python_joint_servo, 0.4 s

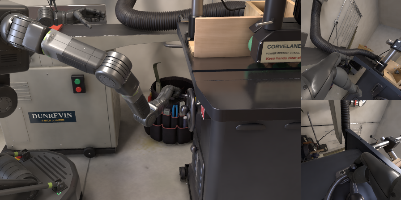R joints 70 63 -119 74 -75 -68 134, 581 -491 661, 87 -35 -36, 50 50 71, 0, tips 21 44 122, 16 54 125, 7 45 66, -10 38 59, -21 38 54. L joints 43 13 -44 133 -2 -68 100, 484 -63 944, 38 -87 -32, -92 -32 -22, 96, tips 15 12 123, 21 -106 124, 4 -106 125, -13 -107 122, -28 -104 102. Torso joints 155. Camera -405 -1277 1368, 62 61 -50, 69 -72 -2
right.servo_j([1.226, 1.104, -2.078, 1.298, -1.318, -1.187, 2.337])
right.gripper.move(0.000)
right.move_thumb(0.021, 0.044, 0.122)
right.move_index(0.016, 0.054, 0.125)
right.move_middle(0.007, 0.045, 0.066)
right.move_ring(-0.010, 0.038, 0.059)
right.move_little(-0.021, 0.038, 0.054)
left.servo_j([0.757, 0.232, -0.776, 2.327, -0.033, -1.185, 1.743])
left.gripper.move(0.096)
left.move_thumb(0.015, 0.012, 0.123)
left.move_index(0.021, -0.106, 0.124)
left.move_middle(0.004, -0.106, 0.125)
left.move_ring(-0.013, -0.107, 0.122)
left.move_little(-0.028, -0.104, 0.102)
torso.move(0.155)

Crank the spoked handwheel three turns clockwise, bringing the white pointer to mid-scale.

right.servo_j([1.326, 1.289, -2.109, 1.465, -1.387, -1.137, 2.335])
right.move_thumb(0.018, 0.064, 0.112)
right.move_index(0.019, 0.041, 0.120)
right.move_middle(0.007, 0.043, 0.069)
right.move_ring(-0.010, 0.038, 0.058)
right.move_little(-0.021, 0.038, 0.055)
left.servo_j([0.752, 0.235, -0.776, 2.327, -0.034, -1.182, 1.744])
torso.move(0.156)
